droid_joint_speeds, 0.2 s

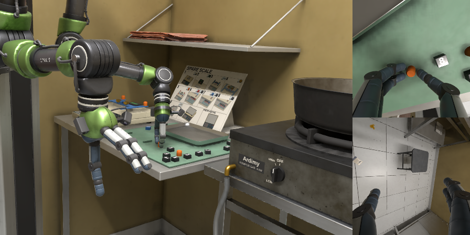R joints 35 -22 118 0 -100 0, 336 -398 148, 48 -34 -81, 66 -47 58, 126, tips 0 -75 146, 12 74 147, -12 74 147. L joints 24 -16 94 35 -85 76, 332 276 28, -2 9 -100, 25 -96 -9, 22, tips 0 20 145, 12 -19 146, -12 -19 146. Torso joints 843. Base. Camera 498 -1076 423, -8 97 -21, 99 9 5

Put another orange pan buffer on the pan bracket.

[0.00, 0.00, 0.00, 0.00, 0.00, 0.00, 0.00, 0.000, 0.000, 0.000, 0.000, 0.000, 0.000, 0.000, 0.000, 0.000, 0.00, 0.00, 0.00, 0.00, 0.00, 0.00, 0.84, 0.000, 0.029, 0.000, 0.000, -0.031, 0.001, 0.000, -0.023, 0.001, 0.000, 0.000, 0.000, 0.00]
